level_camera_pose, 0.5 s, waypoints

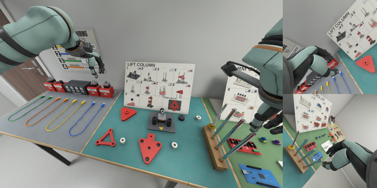R 280 212 130, 0 100 0, 100 0 -1, 26, tips 13 21 104, 20 59 105, 5 59 105. L -200 172 396, 0 100 0, -15 0 -99, 33, tips 13 -17 105, 20 -62 106, 5 -62 106. Base. Camera 464, -3 60 80, 100 4 0
R570553282500600500600500499026t500500500i500500500m500500500 L450543349500600500485500401033t500500500i500500500m500500500 B500500500

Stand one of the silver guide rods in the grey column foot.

R570567283500600500600500499026i500499500
